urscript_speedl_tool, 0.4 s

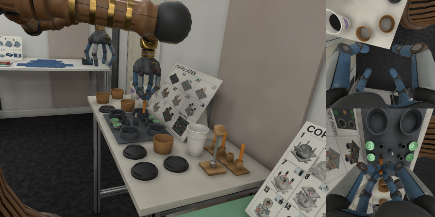R -56 314 1068, 0 100 -1, -93 0 36, 7, tips 0 -13 178, 15 0 177, 0 14 178, -13 0 178. L -355 236 1431, 0 100 0, -11 0 -99, 96, tips 0 58 179, 58 0 179, 0 -57 179, -57 0 179. Base. Camera 453, 3 33 94, 100 -9 0

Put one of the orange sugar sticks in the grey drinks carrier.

speedl(in_tool([0.000, 0.001, 0.011, 0.00, -0.02, 0.02]), a=5) # right
rq_move(255) # right
set_thumb([0.000, 0.000, 0.000]) # right
set_index([0.000, 0.000, 0.000]) # right
set_middle([0.000, 0.000, 0.000]) # right
set_ring([0.000, 0.000, 0.000]) # right
speedl(in_tool([0.000, 0.000, 0.000, 0.00, 0.00, 0.00]), a=5) # left
rq_move(130) # left
set_thumb([0.000, 0.000, 0.000]) # left
set_index([0.000, 0.000, 0.000]) # left
set_middle([0.000, 0.000, 0.000]) # left
set_ring([0.000, 0.000, 0.000]) # left
set_base([0.000, 0.000, 0.000])
